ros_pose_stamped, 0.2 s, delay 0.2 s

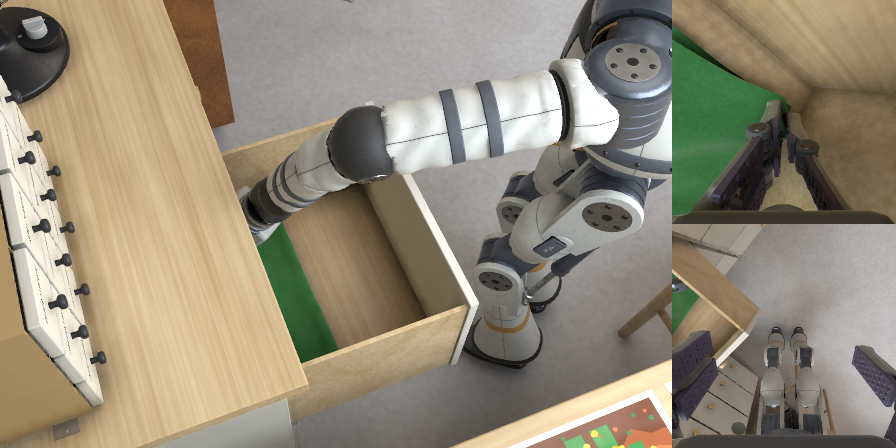R 405 29 962, 1 0 -100, 0 -100 0, 120. L 515 356 603, 54 8 -84, 83 -17 52, 4. Camera 65 875 1739, 21 -47 -86, -91 -41 0
right_pose: {position: {x: 0.4052, y: 0.0292, z: 0.9621}, orientation: {x: 1.000, y: 0.000, z: 0.003, w: 0.001}}
right_gripper: {position: 0.1200}
left_pose: {position: {x: 0.5151, y: 0.3558, z: 0.6025}, orientation: {x: 0.727, y: 0.624, z: 0.240, w: 0.154}}
left_gripper: {position: 0.0036}

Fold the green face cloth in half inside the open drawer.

right_pose: {position: {x: 0.4051, y: 0.0289, z: 0.9619}, orientation: {x: 1.000, y: 0.000, z: 0.002, w: 0.001}}
left_pose: {position: {x: 0.5183, y: 0.3562, z: 0.5977}, orientation: {x: 0.732, y: 0.617, z: 0.242, w: 0.156}}
left_gripper: {position: 0.0011}
